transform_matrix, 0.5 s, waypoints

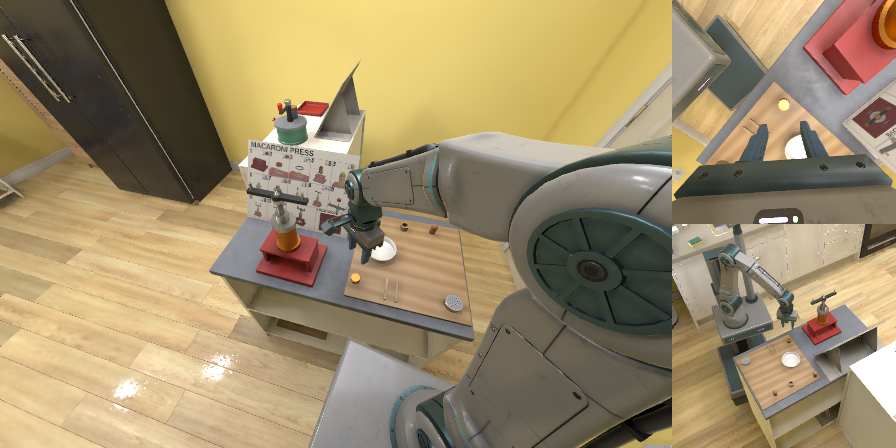R 342 262 968, 0 0 -100, 57 82 0, 45. Camera -4 181 1465, 62 26 -74, 39 -92 0
matrix: -0.824 0.567 -0.003 0.342 0.567 0.824 0.001 0.262 0.003 -0.001 -1.000 0.968; gripper: 0.045

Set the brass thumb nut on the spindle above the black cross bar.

matrix: -0.840 0.543 -0.002 0.343 0.543 0.840 0.001 0.260 0.002 0.000 -1.000 0.828
